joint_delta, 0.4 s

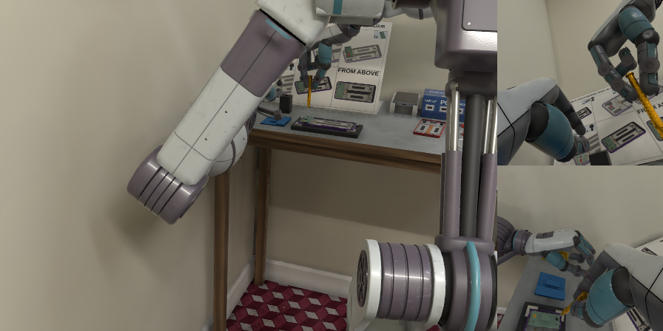R joints 120 14 -109 101 -114 36 -139, 641 248 941, 0 7 -100, 48 87 6, 0, tips 23 46 153, 26 69 155, 9 56 79. L joints 15 34 1 108 23 10 24, 706 348 906, 88 -31 -36, -41 -10 -91, 0, tips 22 -45 154, 25 -71 155, 9 -54 93. Torso joints 462. Base. Camera -817 214 1254, 92 13 -37, 15 -99 3

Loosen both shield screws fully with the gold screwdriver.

R495499506521423534567500t504519493i501481493m500500501 L500500500500500500500501t500500500i500500501m500499500 B500500500
